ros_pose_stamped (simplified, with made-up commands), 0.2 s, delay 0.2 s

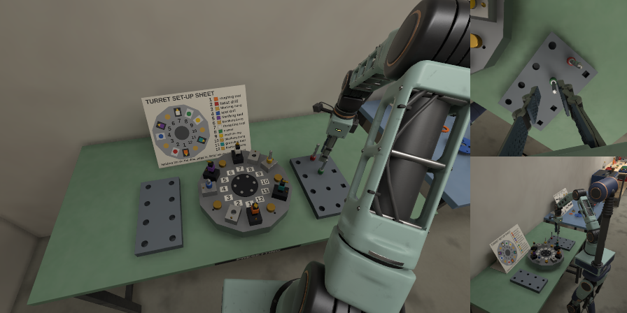R 545 -178 126, 0 1 -100, 93 -38 0, 36. Base. Camera -2 137 724, 65 2 -76, 3 -100 0
pose: {position: {x: 0.5448, y: -0.1776, z: 0.1262}, orientation: {x: -0.830, y: -0.558, z: -0.002, w: 0.004}}
gripper: {position: 0.0360}
base: {forward: 0.0000, left: 0.0000, turn_left: 0.000}

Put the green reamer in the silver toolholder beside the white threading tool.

pose: {position: {x: 0.5457, y: -0.1967, z: 0.1168}, orientation: {x: -0.830, y: -0.558, z: -0.002, w: -0.001}}
base: {forward: -0.0002, left: 0.0000, turn_left: 0.000}
